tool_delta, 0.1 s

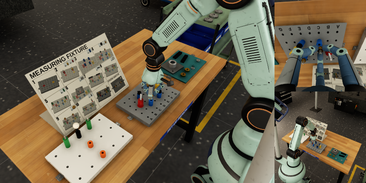R 73 683 709, 0 100 -1, -95 0 -32, 13, tips 0 -14 146, 13 7 146, -12 7 146. Base. Camera 1619, 1 69 73, 100 -1 0

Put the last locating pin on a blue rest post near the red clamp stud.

R497498512501499500487t500507497i490495495m510494495 B500500500
